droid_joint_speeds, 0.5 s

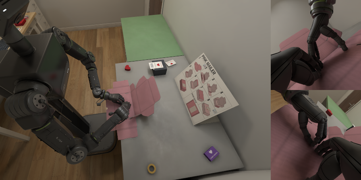R joints 12 28 -36 102 54 -65 -43, 400 -74 14, 1 1 -100, 24 97 1, 67, tips 13 -1 104, 18 79 105, 4 78 104, -11 79 102, -22 77 91. L joints 18 28 -85 101 -59 -58 104, 380 -18 11, 54 -27 -80, -78 19 -60, 0, tips 13 -40 101, 17 -48 105, 3 -49 105, -11 -47 102, -23 -45 92. Torso joints 841. Base. Camera 443 -480 867, 6 56 -83, 99 -14 -3

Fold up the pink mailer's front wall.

[0.00, 0.00, 0.00, 0.00, 0.00, 0.00, 0.00, 0.19, 0.000, 0.004, 0.001, 0.000, 0.000, 0.000, -0.001, 0.002, 0.002, 0.000, 0.000, 0.000, 0.000, 0.000, 0.000, -0.38, 0.11, -0.20, 0.26, -0.68, -0.33, -0.07, 0.65, -0.001, 0.028, 0.003, 0.000, -0.027, 0.003, 0.000, -0.023, 0.002, 0.000, -0.024, 0.002, 0.001, -0.028, 0.000, 0.000, 0.000, 0.000, 0.000]
